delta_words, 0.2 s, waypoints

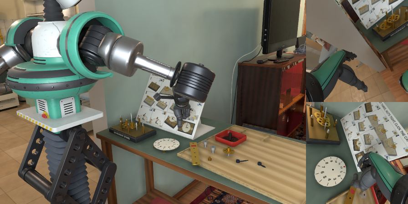R 96 473 1168, 4 100 0, 2 -1 100, 15, tips 17 26 106, 17 68 107, 6 43 74, -10 40 66, -22 39 60. L -455 449 1377, 0 100 0, -68 0 -73, 96, tips 15 12 123, 21 -106 124, 4 -106 125, -13 -107 122, -28 -104 102. Base. Camera 1390, -1 29 96, 100 5 0

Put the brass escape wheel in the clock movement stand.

R right 43 down 8 near 29 cw 1 tipleft 1 open 1t500499500i500500500m500500501r500500499l500500500 B500500500
